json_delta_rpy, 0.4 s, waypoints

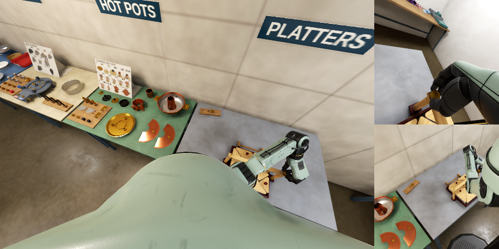R 245 -593 998, 0 0 -100, -94 -34 0, 17, tips 18 39 148, 32 74 149, 8 75 149, -14 52 67. Base. Camera 100 -2 1774, 53 -1 -84, -1 -100 0

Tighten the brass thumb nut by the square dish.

{"arm": {"position": {"x": -0.1, "y": 0.5, "z": 1.8}, "rotation": {"roll": 0.2, "pitch": 0.0, "yaw": -23.1}, "grip": 0.02, "thumb": {"thumb_x": 3.8, "thumb_y": 23.9, "thumb_z": -7.9}, "index": {"index_x": -3.3, "index_y": -12.1, "index_z": -3.9}, "middle": {"middle_x": -0.4, "middle_y": -12.1, "middle_z": -5.0}, "ring": {"ring_x": 0.0, "ring_y": 0.0, "ring_z": -0.1}}}
